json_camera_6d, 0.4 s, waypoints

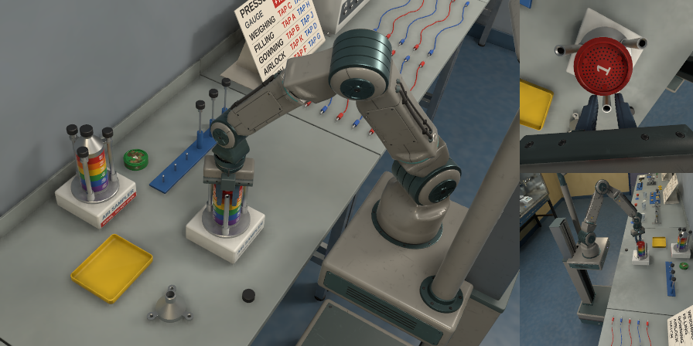R -77 62 1422, -8 70 71, 100 7 5, 24. Base. Camera 1249, 8 -70 -71
{"arm": {"position": [-0.077, 0.062, 1.422], "rotation": [0.016, -0.710, 0.704, 0.997, 0.069, 0.047], "gripper": 0.024}, "base": [0.000, 0.000, 0.000]}

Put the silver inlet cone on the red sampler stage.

{"arm": {"position": [-0.085, 0.055, 1.386], "rotation": [0.014, -0.713, 0.701, 0.997, 0.064, 0.045], "gripper": 0.029}, "base": [0.000, 0.000, 0.001]}
